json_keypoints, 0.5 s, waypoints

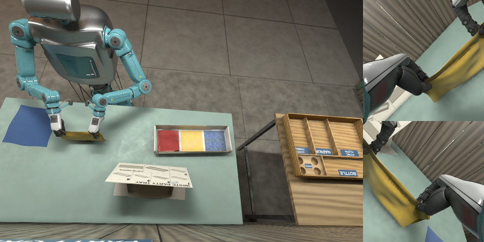R 518 -51 912, 24 3 -97, 96 14 24, 0, tips 15 32 124, 22 46 124, 4 46 125. L 519 135 914, 24 -3 -97, -96 14 -24, 0, tips 16 -30 124, 20 -45 124, 4 -45 125. Base. Camera 936 499 2076, -42 11 -90, -1 99 13
{"right": {"points": [489.1, -54.4, 1028.0, 508.5, -52.3, 909.2, 527.7, -49.4, 914.1], "thumb": [15.5, 31.7, 124.0], "index": [21.9, 45.5, 124.1], "middle": [3.7, 45.6, 124.8]}, "left": {"points": [490.4, 138.6, 1030.1, 509.1, 136.2, 911.2, 528.8, 133.3, 916.1], "thumb": [15.7, -29.8, 123.8], "index": [20.3, -45.1, 123.8], "middle": [4.2, -45.5, 124.7]}, "base": [0.0, 0.0, 0.000]}

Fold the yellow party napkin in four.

{"right": {"points": [491.4, -50.5, 1017.9, 512.8, -47.2, 899.5, 531.9, -44.4, 904.7], "thumb": [16.2, 38.9, 122.2], "index": [20.8, 41.1, 122.2], "middle": [4.3, 44.3, 123.7]}, "left": {"points": [495.3, 144.6, 1019.9, 513.2, 142.4, 900.9, 532.5, 139.6, 905.5], "thumb": [15.9, -36.4, 122.2], "index": [20.0, -41.5, 122.5], "middle": [4.4, -44.8, 124.3]}, "base": [0.0, -0.1, 0.000]}
